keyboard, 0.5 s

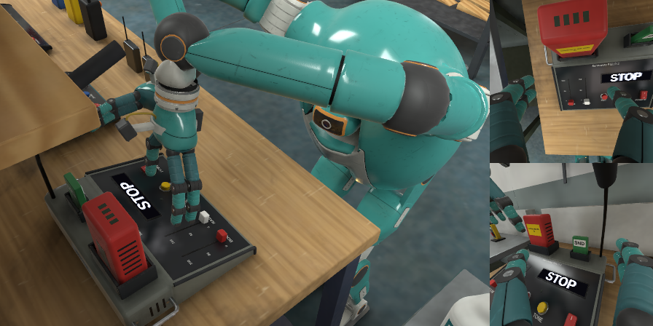R -220 578 672, -42 4 -91, -91 1 42, 126, tips 0 -75 146, 12 74 146, -12 74 147. L -118 541 492, -17 96 -23, -51 11 85, 111, tips 0 65 145, 12 -63 147, -12 -63 147. Camera 746, 0 70 71, 100 0 0

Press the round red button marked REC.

L> d33 f75 w55 k12 e1 j3 x1
